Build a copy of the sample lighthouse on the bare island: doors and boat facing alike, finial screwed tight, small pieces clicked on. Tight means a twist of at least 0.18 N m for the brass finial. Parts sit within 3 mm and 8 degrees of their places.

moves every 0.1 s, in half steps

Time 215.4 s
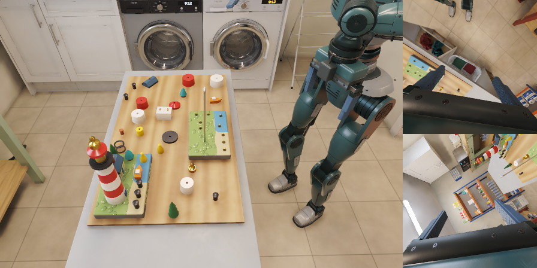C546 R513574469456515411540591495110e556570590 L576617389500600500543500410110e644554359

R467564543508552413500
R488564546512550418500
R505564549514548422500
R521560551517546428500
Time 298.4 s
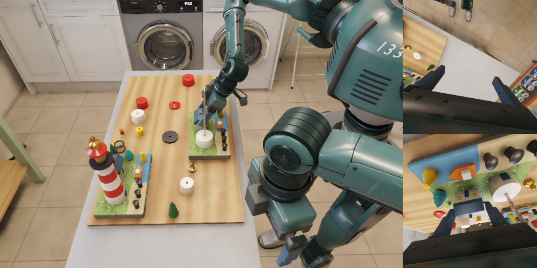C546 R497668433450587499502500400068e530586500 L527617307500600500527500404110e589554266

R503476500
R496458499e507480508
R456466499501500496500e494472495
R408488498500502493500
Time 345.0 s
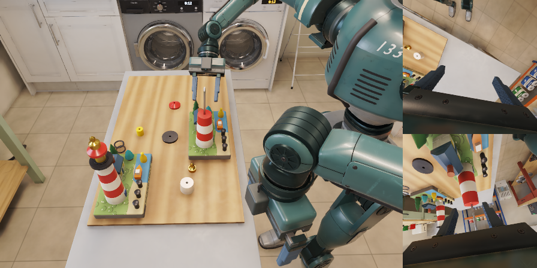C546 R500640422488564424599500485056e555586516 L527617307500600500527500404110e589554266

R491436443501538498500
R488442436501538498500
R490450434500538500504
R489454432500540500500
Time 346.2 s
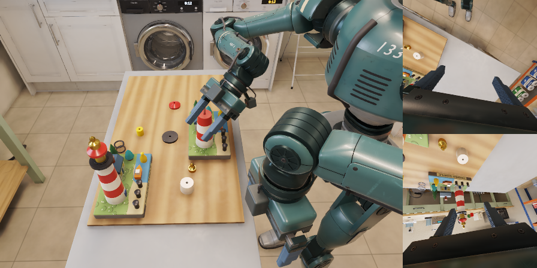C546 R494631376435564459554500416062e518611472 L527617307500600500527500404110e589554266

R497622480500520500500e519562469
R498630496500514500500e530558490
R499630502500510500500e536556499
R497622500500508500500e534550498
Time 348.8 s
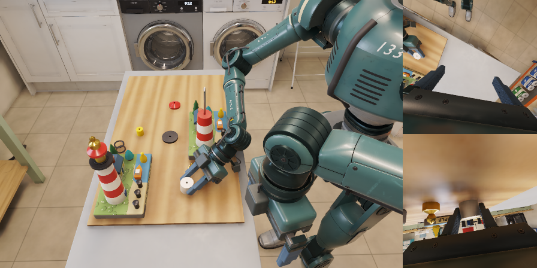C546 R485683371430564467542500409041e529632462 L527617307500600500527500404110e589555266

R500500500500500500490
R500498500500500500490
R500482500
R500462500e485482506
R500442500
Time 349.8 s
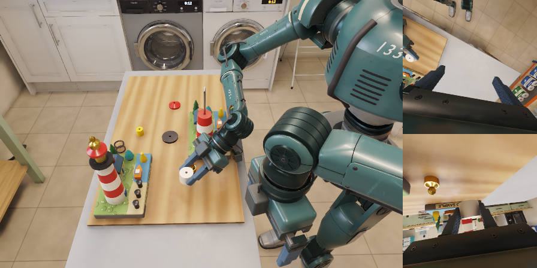C546 R486670371430564467542500409041e525628463 L527617307500600500527500404110e589555266

R500478503500498500500
R502452507500496500500
R503416512500494500500e479460521
R505394514500492500500e473448525
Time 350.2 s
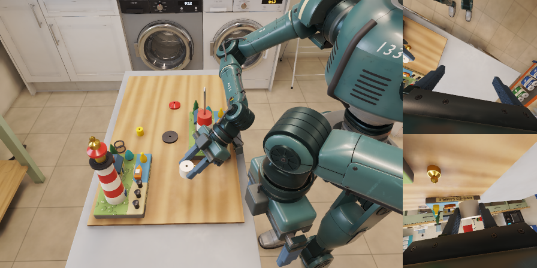C546 R486661372431564466545500411041e523624466 L527617307500600500527500404110e589555266

R505374516500490500500e472440524
R505368519500488500500e473436525
R507368520500488500500e476434525
R507368523500486500500e481430528
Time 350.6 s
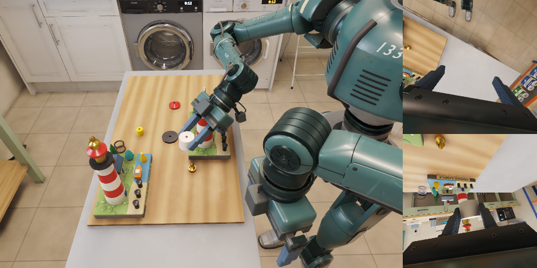C546 R487635376434564460552500414041e518611471 L527617307500600500527500404110e589555266

R512374534501480498500
R514388548503472500500
R520418566500460500500
R525448579500452500500
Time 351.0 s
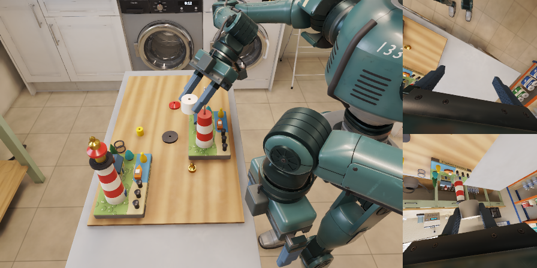C546 R490612385444565448568500426041e520597485 L527617307500600500527500404110e589555266

R531474589498448499500
R534492591500446497500
R532502590498446499500
R528504582497452500500
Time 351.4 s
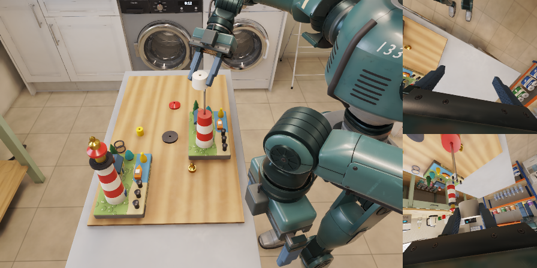C546 R497609404467565432590500456041e543588509 L527617307500600500527500404110e589555266

R518514556497468500500
R507526530500482500500
R502524511
R499510504500498500500
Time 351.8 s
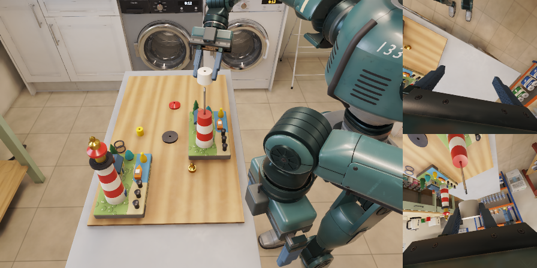C546 R500613412478564427596500471041e552584515 L527617307500600500527500404110e589555266

hold
hold
R500514500
R497528500
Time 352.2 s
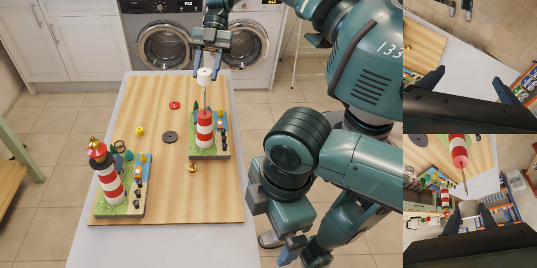C546 R500614412478564427596500471041e552584515 L527617307500600500527500404110e589555266

R497530500
R500526500
R500528500
R502538501
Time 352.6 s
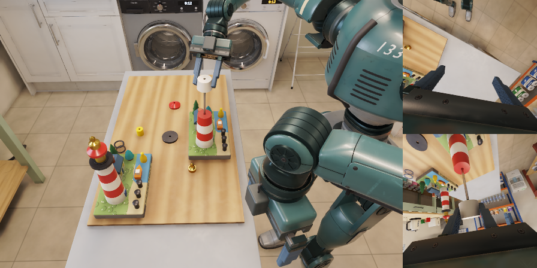C546 R500620412478564426596500471041e552585515 L527617307500600500527500404110e589555266

R499560502
R499582502
R499584502
R500576503
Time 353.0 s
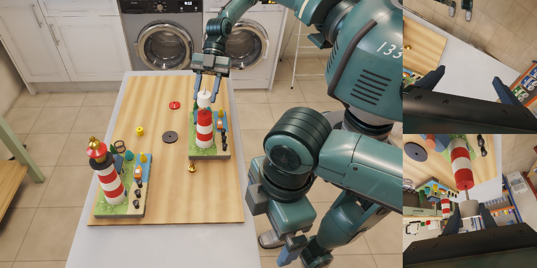C546 R499634412478564427596500472041e552588514 L527617307500600500527500404110e589555266

R500558503
R499538502
R499518502
hold
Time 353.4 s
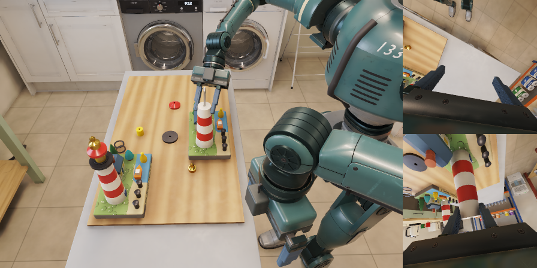C546 R499643412478564426596500472041e551591514 L527617307500600500527500404110e589555266

hold
R500500503501500498515
R500500503501500498511
hold
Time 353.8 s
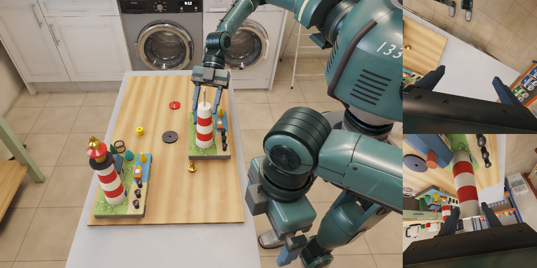C546 R499643412478565427596500471052e551591514 L527617307500600500527500404110e589555266

hold
R504494508
R508484526
R513470550
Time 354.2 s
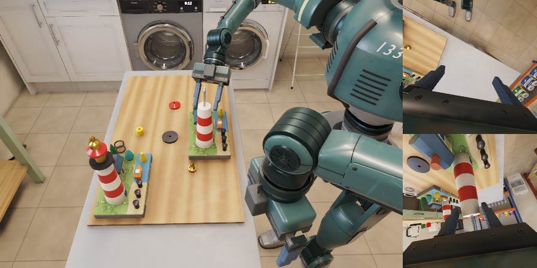C546 R500641416478565427596500471052e553589515 L527617307500600500527500404110e589555266

R515458569
R489470567504494498514
R440504542512486497500
R405542519515480496519
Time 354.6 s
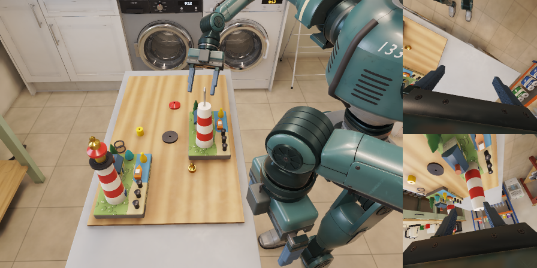C546 R494638427483569429597500477066e558583517 L527617307500600500527500404110e589555266

R402576506515482496500e414572455
R415598503514484498500e421568448
R428608503514488498500e430564444
R437616500513490500500
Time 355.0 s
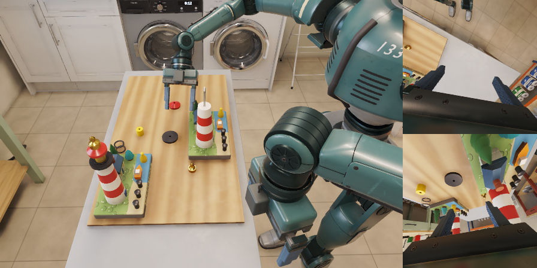C546 R477658429493575435599499488071e542597507 L527617307500600500527500404110e589554266

R443612499512490501500
R459596494510494500500
R476572489506498499500
R488542489
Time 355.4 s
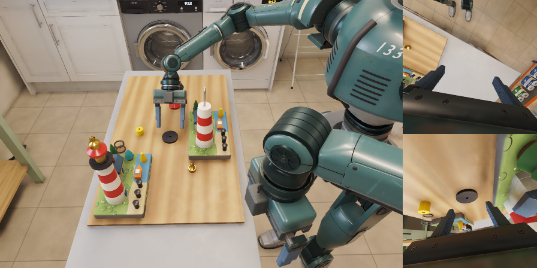C546 R470676427496578438600499492071e534608497 L527617307500600500527500404110e589555266

R496518495502500501500
hold
hold
hold
R499514492
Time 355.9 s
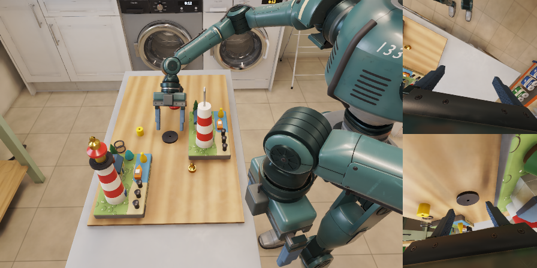C546 R470677427495579439600500493071e533609496 L527617307500600500527500404110e589555266

R498526486
R499532484
R498524489
R500514493
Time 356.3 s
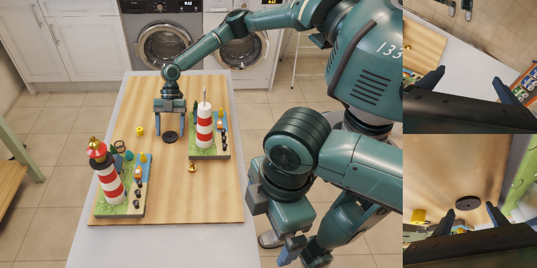C546 R469683424496579438600500493071e532612492 L527617307500600500527500404110e589555266

hold
R500502500
R500500500500500500460
R500500500500500500460
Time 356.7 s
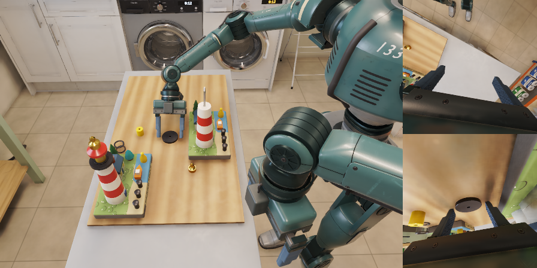C546 R469683424495579439600500492065e532613492 L527617307500600500527500404110e589555266

R500500500500500500460
R500500500500500500460
R500498500500500500490
R500482500500500500490
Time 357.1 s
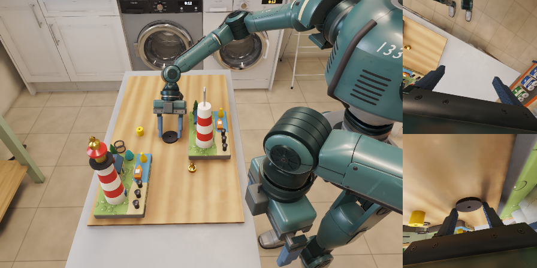C546 R469683424495579439600500492057e532613492 L527617307500600500527500404110e589555266

R500462500500500500490
R499442502
R499436502e501466518
R500456500
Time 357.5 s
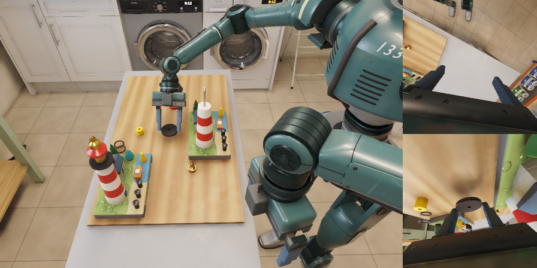C546 R469673424495579439600500492057e532608495 L527617307500600500527500404110e589555266

R501482498
hold
hold
R504480495
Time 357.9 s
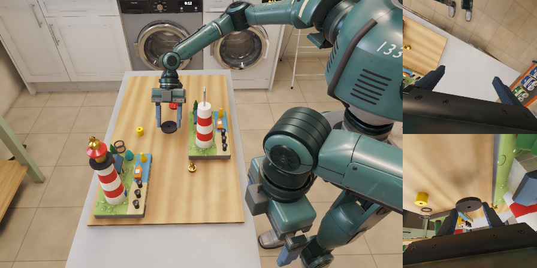C546 R470671424496579438600500492057e532607496 L527617307500600500527500404110e589554266

R510454487500502500500
R515422476500504500500
R521400469500506500500
R524382465500506500500
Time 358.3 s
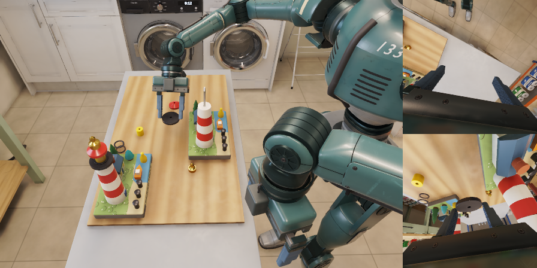C546 R473653418493579439599500489057e533601499 L527617307500600500527500404110e589554266

R527376465500506500500
R532376464500508500500
R538376466500508500500e497458508
R551382473501510498500e502456511
